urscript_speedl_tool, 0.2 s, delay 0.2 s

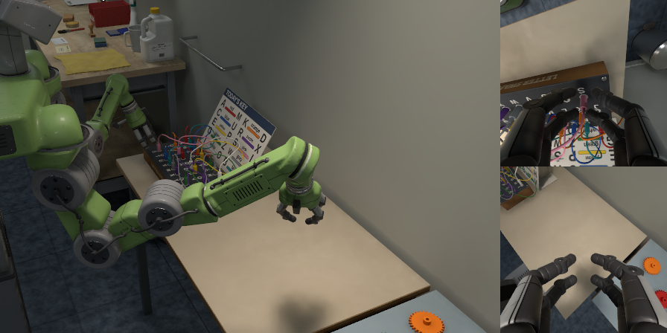R 131 747 1108, 13 85 51, 97 0 -24, 21, tips 19 -18 147, 18 19 147, -18 18 147, -18 -19 147. L -372 960 1896, 39 92 8, -20 0 98, 21, tips 18 18 147, 18 -19 146, -18 -14 146, -18 12 145. Base. Camera 1051, 0 49 87, 100 -1 0

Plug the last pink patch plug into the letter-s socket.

speedl(in_tool([0.000, 0.000, 0.000, 0.00, 0.00, 0.00]), a=5) # right
rq_move(213) # right
set_thumb([0.000, 0.000, 0.000]) # right
set_index([0.000, 0.000, 0.000]) # right
set_middle([0.000, 0.000, 0.000]) # right
set_ring([0.000, 0.000, 0.000]) # right
speedl(in_tool([0.096, -0.045, -0.095, 0.02, 0.00, 0.06]), a=5) # left
rq_move(194) # left
set_thumb([0.000, 0.000, 0.000]) # left
set_index([0.000, 0.000, 0.000]) # left
set_middle([0.000, 0.000, 0.000]) # left
set_ring([0.000, 0.009, 0.001]) # left
set_base([0.000, 0.000, 0.00])
